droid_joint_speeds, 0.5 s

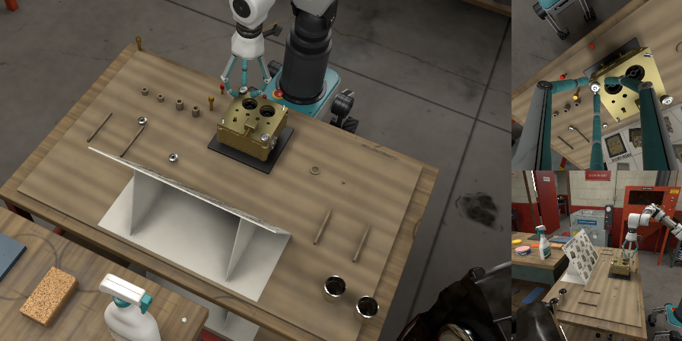R joints 138 17 -98 104 120 -86 51, 561 55 127, 0 -1 -100, 84 54 -1, 35, tips 0 -24 200, 21 12 199, -20 12 200. Torso joints 155. Base. Camera 1451 535 1250, -51 -24 -83, -51 86 7

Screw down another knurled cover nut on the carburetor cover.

[-0.11, 0.04, 0.11, 0.01, -0.10, -0.09, -0.69, 0.79, 0.000, 0.000, 0.000, 0.000, 0.000, 0.000, 0.000, 0.000, 0.000, 0.001, 0.000, 0.000, 0.000]
